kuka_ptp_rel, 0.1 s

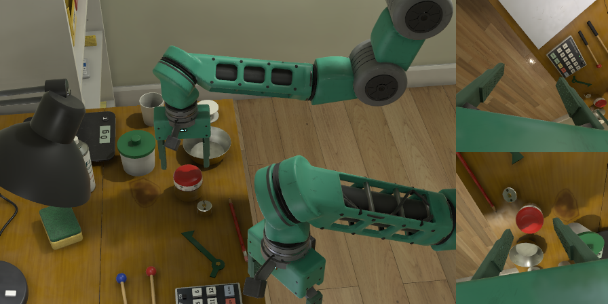R joints 39 -16 21 93 139 121 46, 299 -478 87, 0 0 -100, 80 -60 0, 78. L joints -27 31 -8 94 108 161 135, 476 -3 253, 0 0 -100, 0 -100 0, 104. Torso joints 466. Base. Camera 969 463 1205, -47 -56 -69, -76 65 -1

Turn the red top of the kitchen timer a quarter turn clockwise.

R: PTP_REL {A1 -0.16, A2 -0.11, A3 -0.06, A4 0.10, A5 0.02, A6 -0.18, A7 0.28}
